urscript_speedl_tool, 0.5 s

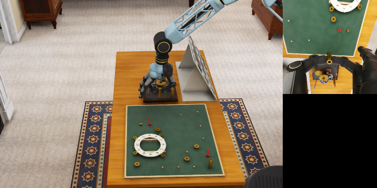R 82 1044 1385, -3 100 -1, -100 -3 -4, 10, tips 0 -19 157, 30 95 176, 0 14 159, -30 94 176. Camera 1205, -1 61 79, 100 1 0

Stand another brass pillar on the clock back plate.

speedl(in_tool([-0.161, 0.053, 0.001, 0.00, 0.00, 0.21]), a=5)
rq_move(255)
set_thumb([0.000, 0.000, 0.000])
set_index([0.000, 0.000, 0.000])
set_middle([0.000, 0.000, 0.000])
set_ring([0.000, 0.000, 0.000])
